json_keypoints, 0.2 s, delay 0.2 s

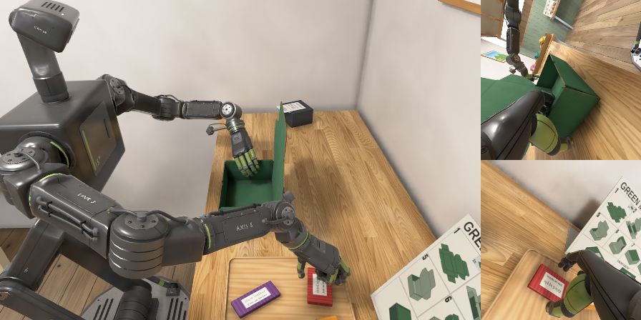R 656 -228 849, 0 0 -100, 99 -14 0, 70, tips 15 5 125, 24 90 126, 6 89 125, -10 40 66, -22 39 60. L 484 234 846, 43 -15 -89, 8 99 -13, 50, tips 15 -15 125, 21 -79 125, 4 -79 126, -13 -80 122, -27 -81 110. Base. Camera 509 -769 1543, -5 84 -55, 100 3 -5
{"right": {"points": [655.9, -228.2, 969.2, 611.7, -221.9, 849.2, 700.4, -234.8, 849.3], "thumb": [15.1, 4.6, 124.6], "index": [23.6, 89.7, 125.6], "middle": [6.3, 89.0, 125.2], "ring": [-9.9, 39.9, 66.4], "little": [-21.5, 38.7, 59.6]}, "left": {"points": [432.4, 251.7, 953.1, 487.0, 267.9, 842.0, 481.2, 199.2, 850.8], "thumb": [15.2, -14.6, 124.5], "index": [21.1, -79.0, 125.1], "middle": [4.1, -79.3, 125.7], "ring": [-12.7, -79.8, 121.9], "little": [-27.0, -81.2, 109.6]}, "base": [0.0, 0.0, 0.000]}

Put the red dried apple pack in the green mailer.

{"right": {"points": [656.1, -229.6, 967.5, 611.7, -223.3, 847.5, 700.8, -236.3, 847.6], "thumb": [15.3, 4.5, 124.5], "index": [23.6, 89.1, 125.7], "middle": [6.3, 89.2, 125.2], "ring": [-10.0, 40.0, 66.7], "little": [-21.3, 38.6, 59.5]}, "left": {"points": [432.3, 251.4, 953.3, 487.0, 268.0, 842.1, 481.2, 198.9, 850.9], "thumb": [15.5, -14.7, 124.5], "index": [21.1, -79.2, 125.1], "middle": [4.2, -79.4, 125.6], "ring": [-12.7, -80.0, 122.0], "little": [-27.1, -81.3, 109.6]}, "base": [0.1, -0.1, 0.000]}
